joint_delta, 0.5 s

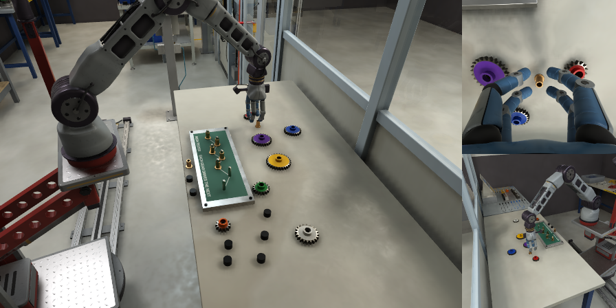R joints 0 45 88 0 47 -77, 901 5 903, 0 0 -100, 22 98 0, 25, tips 19 -21 147, 18 20 147, -18 20 147, -18 -20 146. Torso joints 430. Base. Camera 358 -970 1548, 33 73 -60, 91 -41 0

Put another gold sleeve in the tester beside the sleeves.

R500511504500484500501t500500500i500500500m500500500r500501499 B500500500
